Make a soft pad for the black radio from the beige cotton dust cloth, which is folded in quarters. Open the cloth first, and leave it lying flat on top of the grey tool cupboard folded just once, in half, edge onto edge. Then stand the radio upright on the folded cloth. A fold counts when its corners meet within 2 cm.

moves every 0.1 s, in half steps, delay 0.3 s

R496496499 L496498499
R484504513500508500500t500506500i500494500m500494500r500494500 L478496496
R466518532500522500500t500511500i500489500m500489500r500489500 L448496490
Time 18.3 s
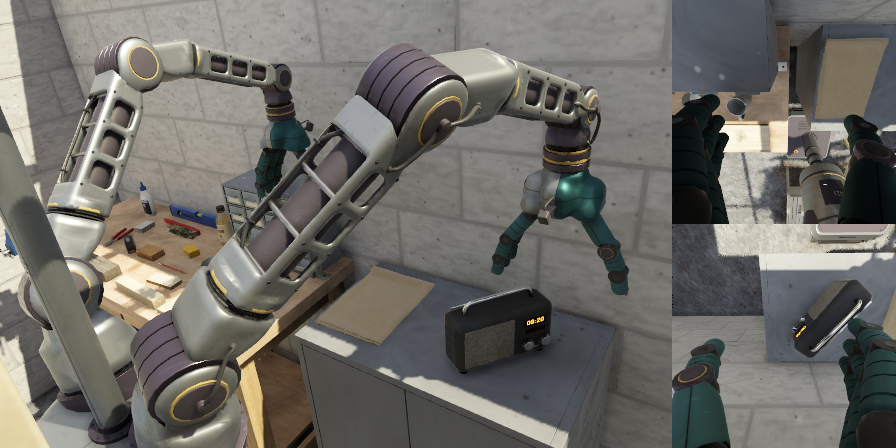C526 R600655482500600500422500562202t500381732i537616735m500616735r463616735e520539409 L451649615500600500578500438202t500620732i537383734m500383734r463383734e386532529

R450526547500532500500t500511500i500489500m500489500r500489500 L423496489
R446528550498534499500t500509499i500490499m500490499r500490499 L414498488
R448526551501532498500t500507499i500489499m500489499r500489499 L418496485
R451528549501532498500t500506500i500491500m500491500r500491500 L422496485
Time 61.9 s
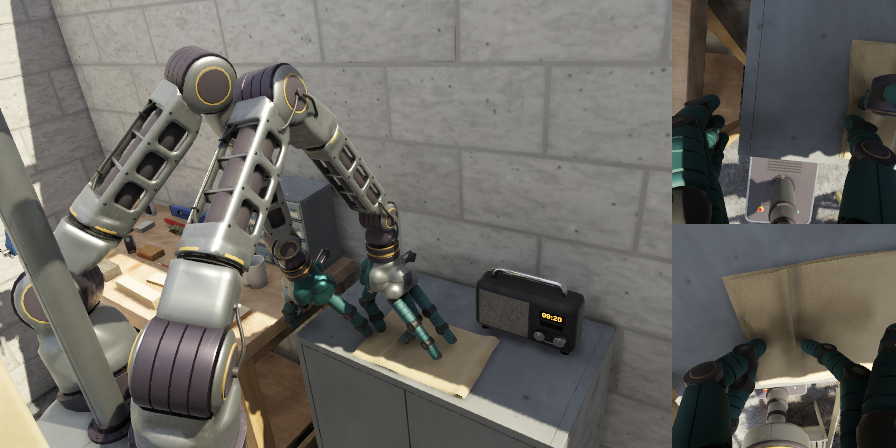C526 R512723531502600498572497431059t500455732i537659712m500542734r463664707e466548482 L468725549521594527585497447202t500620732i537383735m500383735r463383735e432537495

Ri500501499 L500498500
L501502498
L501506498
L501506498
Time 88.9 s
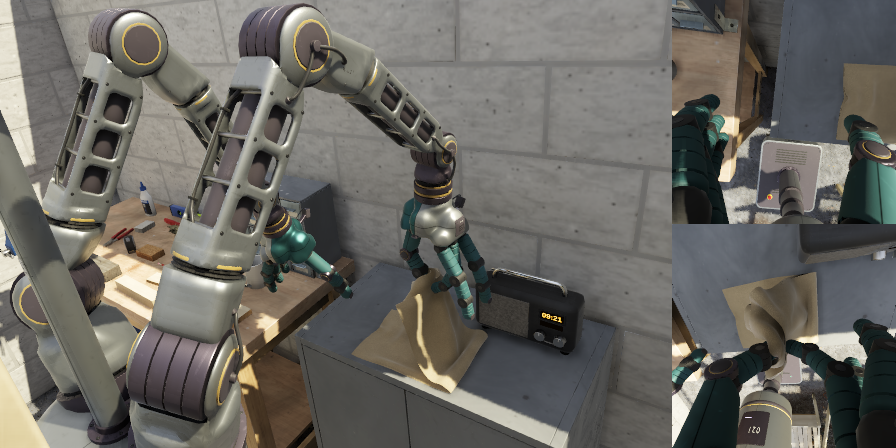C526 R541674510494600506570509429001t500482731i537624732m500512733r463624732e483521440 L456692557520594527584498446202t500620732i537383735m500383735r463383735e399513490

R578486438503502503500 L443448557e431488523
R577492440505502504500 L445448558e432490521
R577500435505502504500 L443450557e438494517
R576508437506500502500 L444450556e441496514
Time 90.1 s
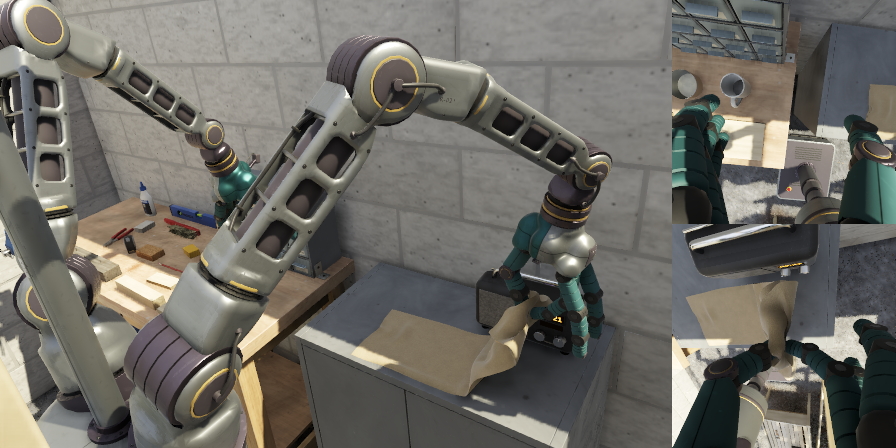C526 R591678473483597516568524430001t500482731i537624732m500512732r463624732e515539425 L421660593520594527584498446202t500620732i537383735m500383735r463383735e354507497

R555568453506502500500 L499498502
R551572458506502500500
R544574464504502500500
R538576468504502500500
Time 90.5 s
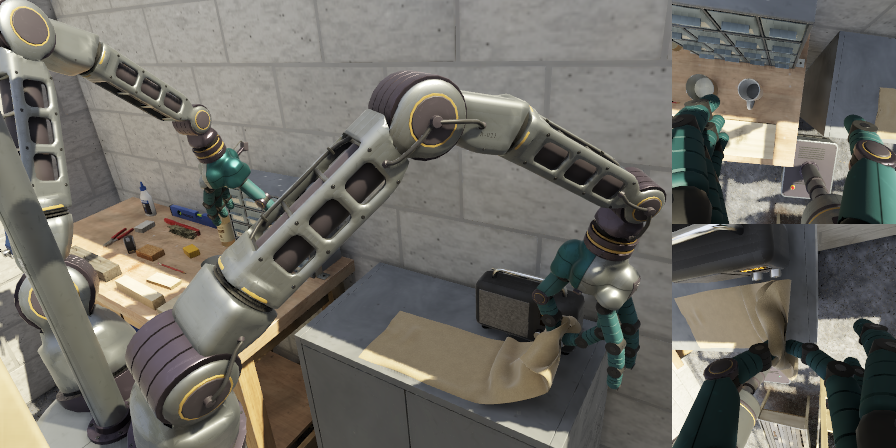C526 R603689464480596519567528431001t500482731i537624732m500512732r463624732e528553422 L417656597520594527584498447202t500620732i537383735m500383735r463383735e351507498

R532574474504502500500t500512495
R529570475504502500500
R527568476503502499500
R523564479503502499500
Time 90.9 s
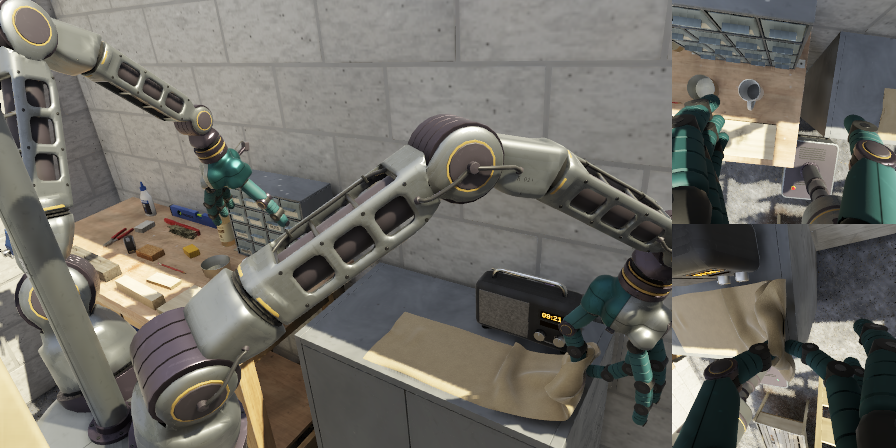C526 R612705456477595522566532432001t500482731i537624732m500512732r463624732e538570419 L417656597519594528585498447202t500620732i537383735m500383735r463383735e352507497

R513540488
hold
R497494503
hold
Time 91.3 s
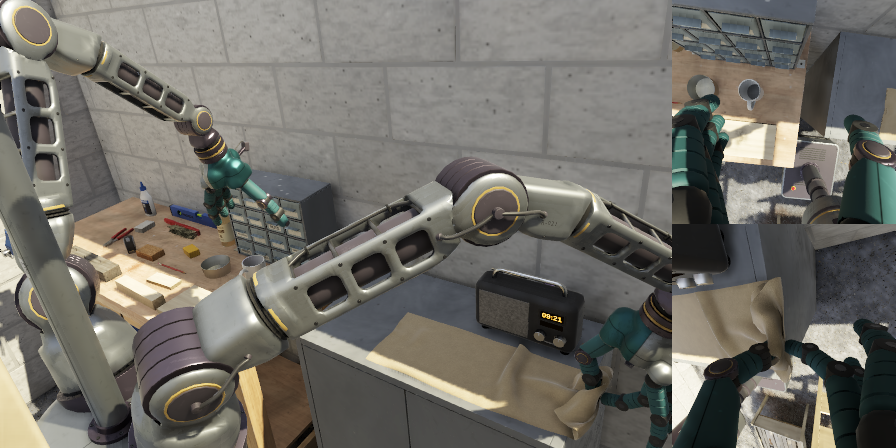C526 R618720451475594524565535432001t500482731i537624732m500512732r463624732e544584416 L418656597519594528585498447202t500620732i537383735m500383735r463383735e352507497

R496496500
hold
R500496500
hold
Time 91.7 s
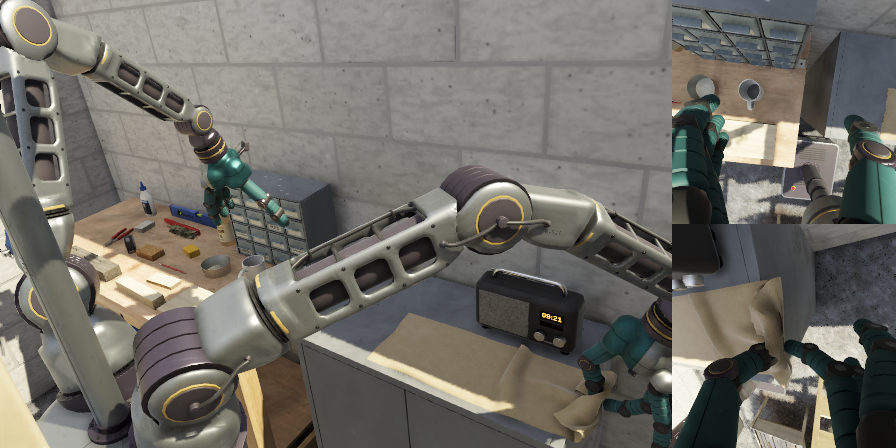C526 R618720452476594524565534432001t500482731i537624732m500512732r463624732e543582416 L417656597519594528585498447202t500620732i537383735m500383735r463383735e352507497

R497496501
hold
hold
hold
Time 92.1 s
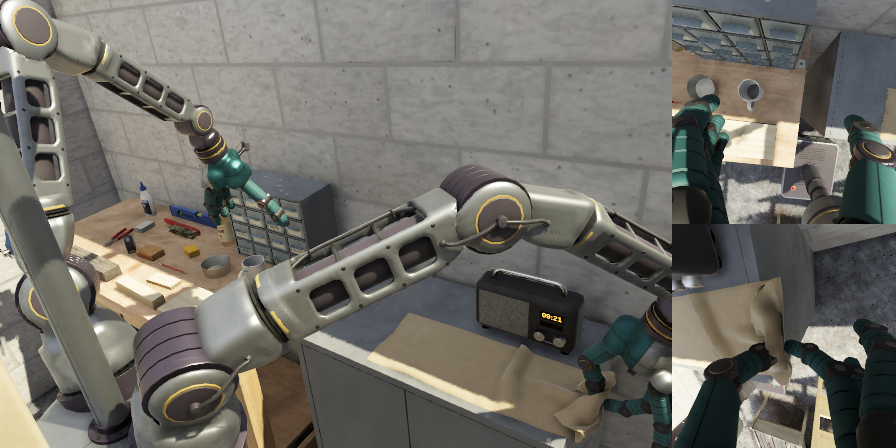C526 R619720452476594524565534432001t500482731i537624732m500512732r463624732e543583417 L417656597519594528585498447202t500620732i537383735m500383735r463383735e352507497

R505498491 L496496499
R515502482
R521506478
R521504480
R513502488
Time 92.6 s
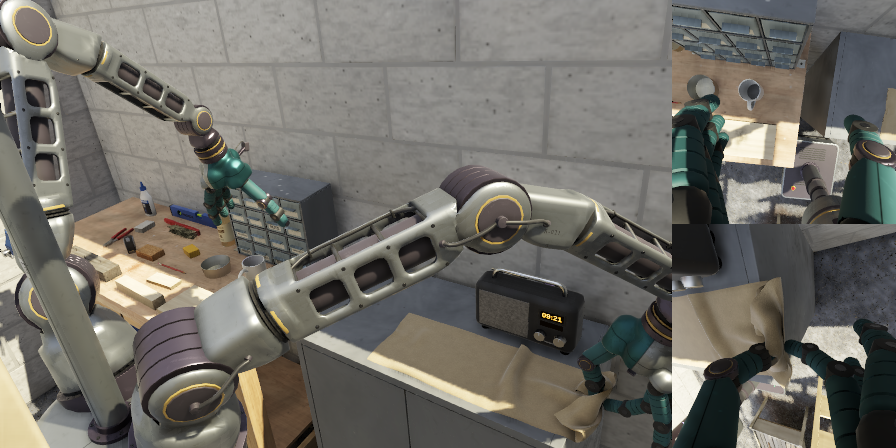C526 R620721451477594524565533432001t500482731i537624732m500512732r463624732e544585416 L417656597519594528585498447202t500620732i537383735m500383735r463383735e352507497

hold
hold
hold
hold
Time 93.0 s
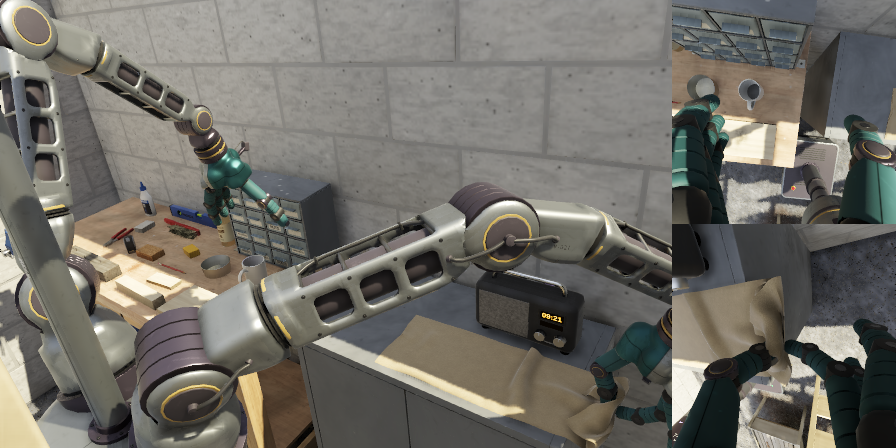C526 R624722448476594524565534432001t500482731i537624732m500512732r463624732e546589414 L417656597519594528585498447202t500620732i537383735m500383735r463383735e351507497

hold
R494494498
hold
hold
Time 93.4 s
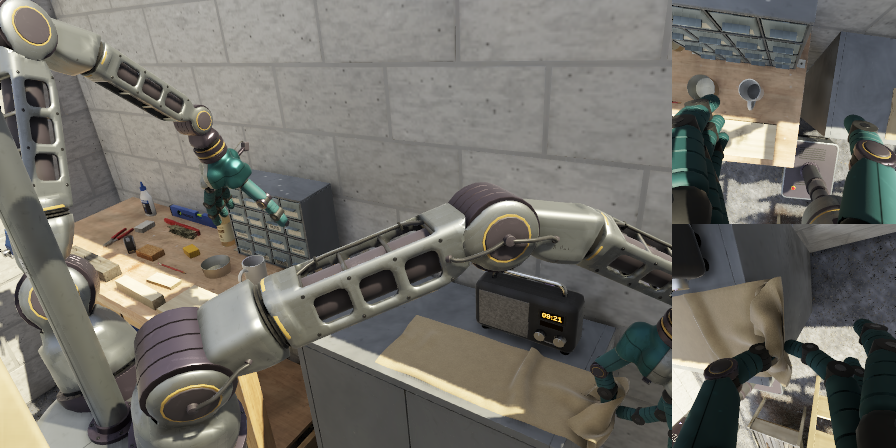C526 R624722448477594524565534432001t500482731i537624732m500512732r463624732e545589414 L417656597519594528585498447202t500620732i537383735m500383735r463383735e352507497

hold
hold
Rt500510496i500504498m500488495r500504498
Rt500501498i500519490m500499498r500519490
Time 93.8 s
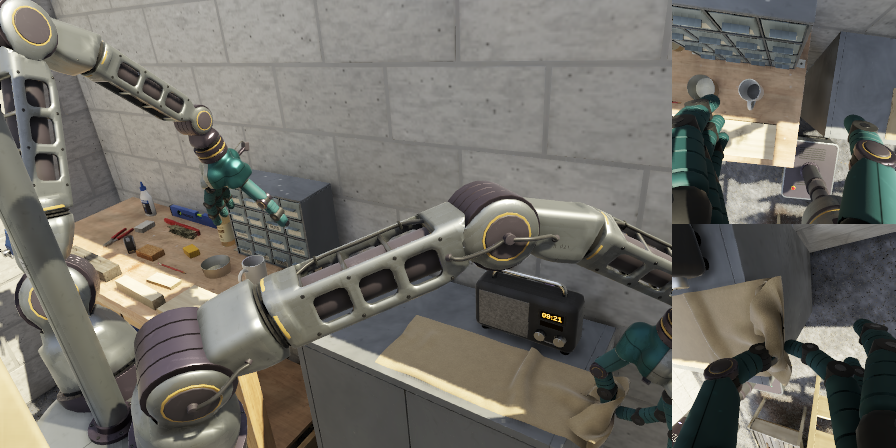C526 R623722448477594524565534432001t500482731i537624732m500512732r463624732e545588414 L417656597519594528585498447202t500620732i537383735m500383735r463383735e352507497

Rt500491500i500531481m500511501r500531481
Rt500488501i500527482m500516502r500528482
Rt500488502i500520486m500515503r500520485
Rt500494501i500512491m500507502r500511491
hold
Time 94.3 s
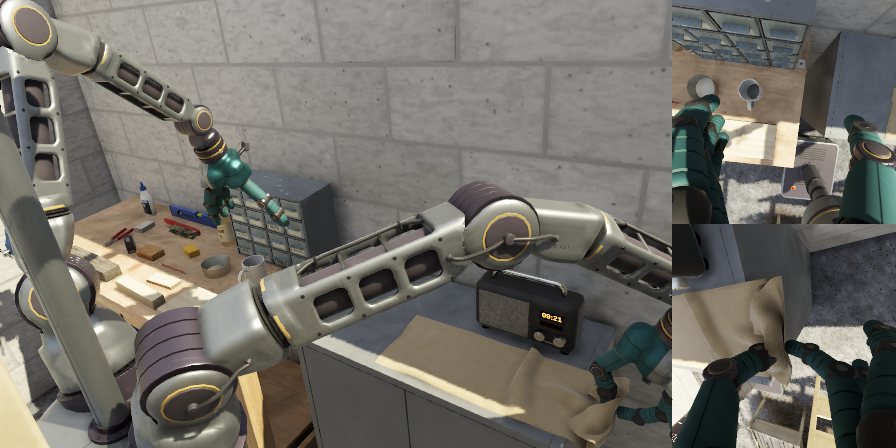C526 R623722448477594524565534432011t500478731i537648719m500517733r463648719e545588414 L417656597519594528585498447202t500620732i537383735m500383735r463383735e352507497

hold
Rr500501499
hold
hold
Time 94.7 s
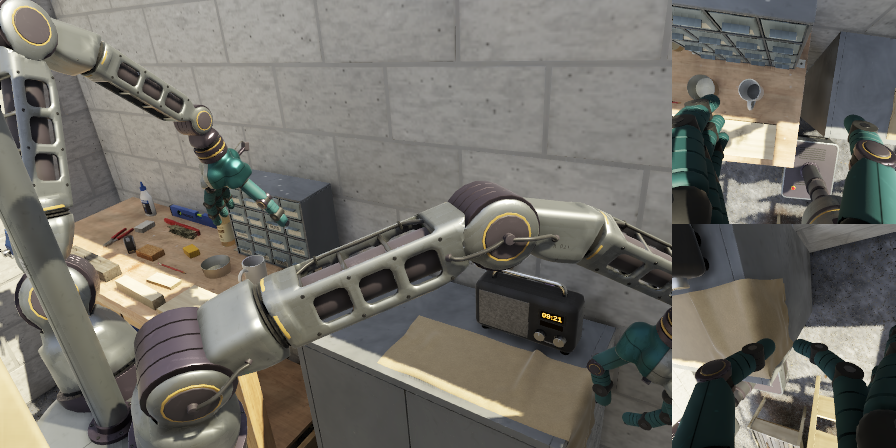C526 R623722448477594524565534432030t500470732i537664707m500528735r463663707e545588414 L417656597519594528585498447202t500620732i537383735m500383735r463383735e352507497

hold
R480460514496488494500
R461428530490476487500
R439418551489474485500
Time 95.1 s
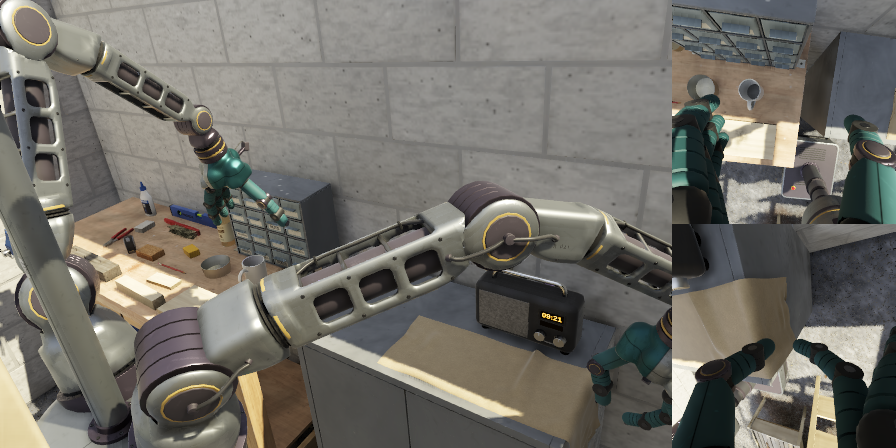C526 R623722448477594524565534432030t500470732i537664707m500528735r463664707e545588414 L417656597519594528585498447202t500620732i537383735m500383735r463383735e352507497

R424442558487478489500 L491498501
R413472565492482493500 L496498499
R411490568493484495500
R407498569495486496500
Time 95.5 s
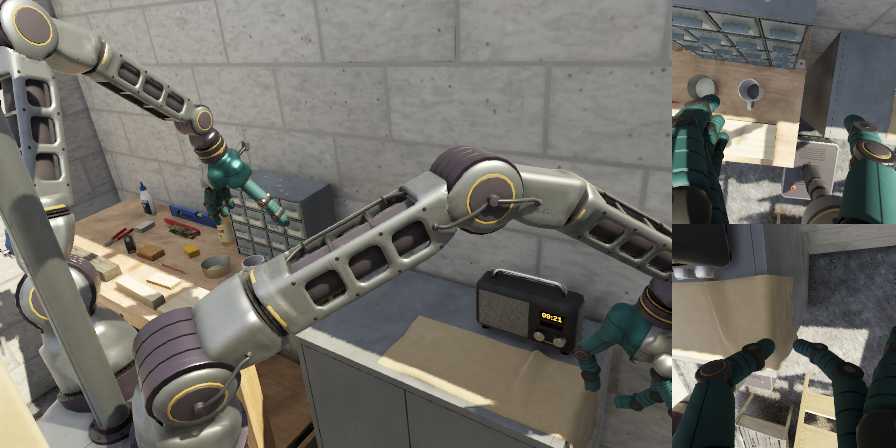C526 R615711454482597517576525440030t500470732i537664707m500528735r463664707e535567422 L417656597519594528585498447202t500620732i537383735m500383735r463383735e352507497

R407498573495486496500
R406496571495486496500
R406496571497488497500
R407498569497488497500
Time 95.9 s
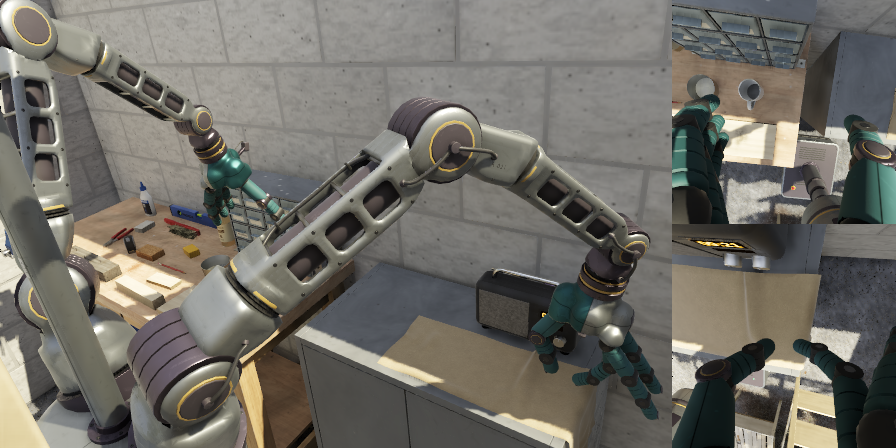C526 R595710470486598511584517449030t500470732i537664707m500528735r463664707e525554431 L417656597519594528585498447202t500620732i537383735m500383735r463383735e352507497

R407498569497488497500
R409496570497486497500
R409498570498486495500
R407498569498488495500
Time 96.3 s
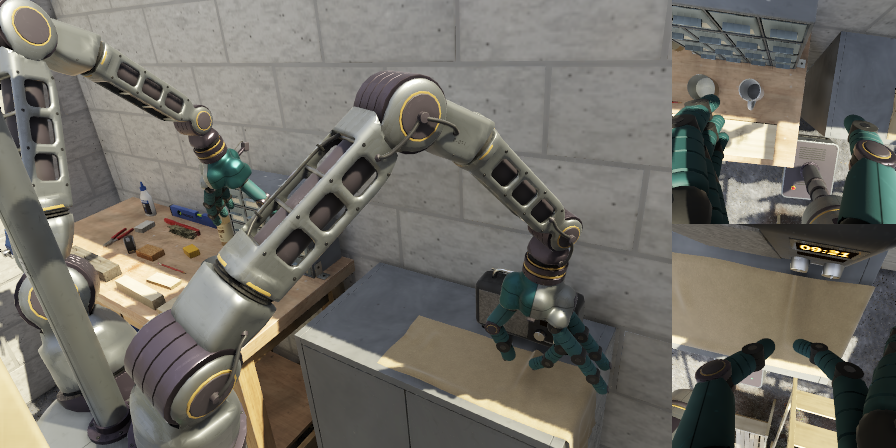C526 R576710484489599507589513456030t500470732i537664707m500528735r463664707e514546440 L417656597519594528585498447202t500620732i537383735m500383735r463383735e352507497

R407498569495488496500
R407498567495488496500
R409500570498486495500
R409500568498486495500
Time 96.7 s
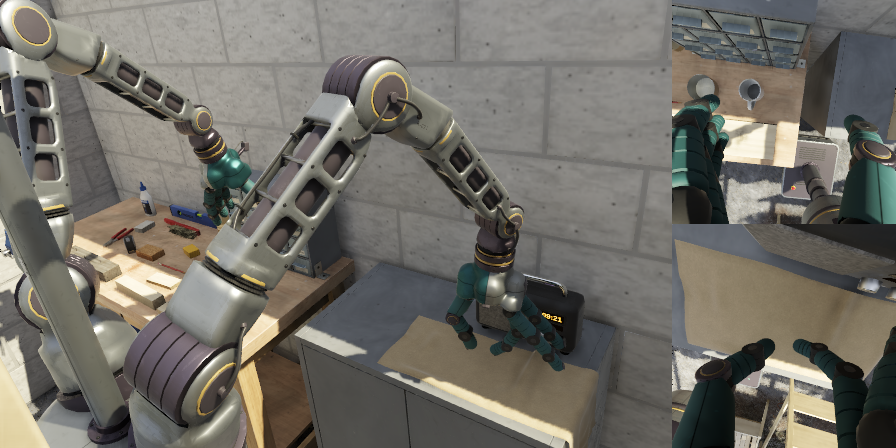C526 R559711497493600505592508463030t500470732i537664707m500528735r463664707e503541449 L417656597519594528585498447202t500620732i537383735m500383735r463383735e352507497

R409500568498488495500
R410504566498488495500
R416514562498488495500
R438530544499490497500
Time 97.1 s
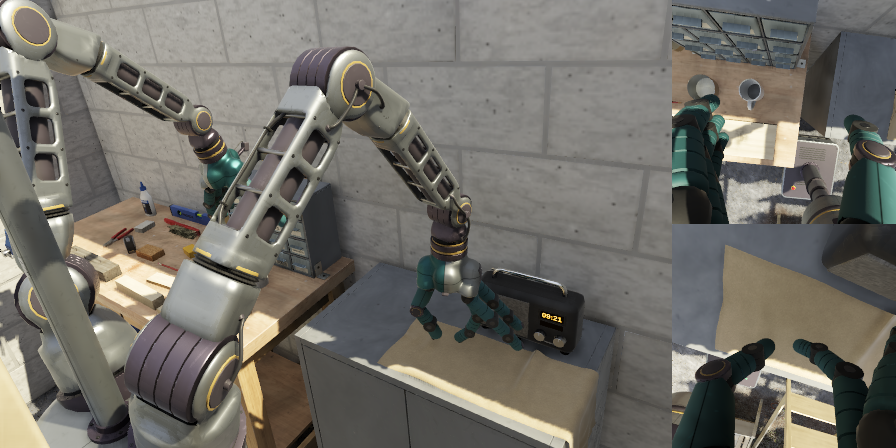C526 R541711511497600502596503471030t500470732i537664707m500528735r463664707e490539460 L417656597519594528585498447202t500620732i537383735m500383735r463383735e352507497

R465542525500496500500
R486552509
R492552503
R496532499 L501496496
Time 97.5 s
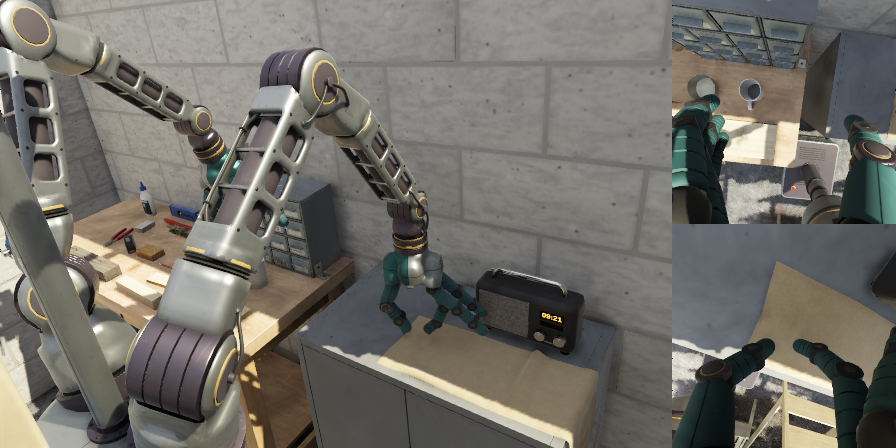C526 R526716523501600499598499478030t500470732i537664707m500528735r463664707e480543470 L417656597519594528585498447202t500620732i537383735m500383735r463383735e352507497

R499508497
Rm500500499
R500498496
hold
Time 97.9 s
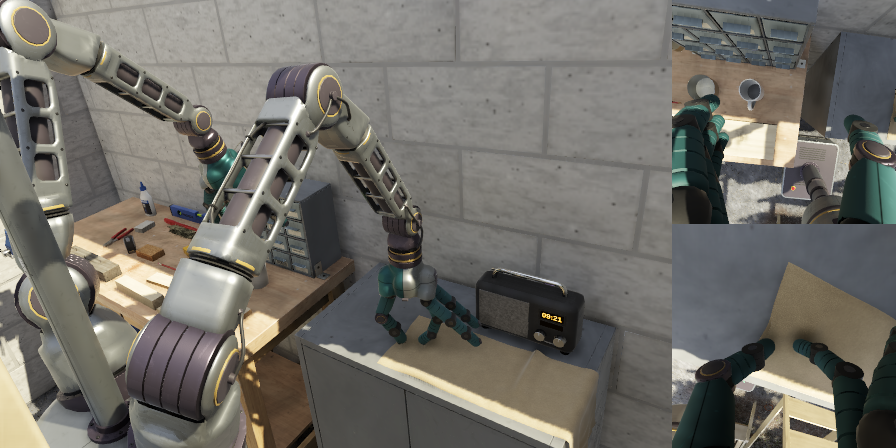C526 R524725524500600499598500478029t500470732i537664707m500528735r463664707e482548473 L417656597519594528585498447202t500620732i537383735m500383735r463383735e352507497

hold
R501498496
R504500495
Rt500499500
hold
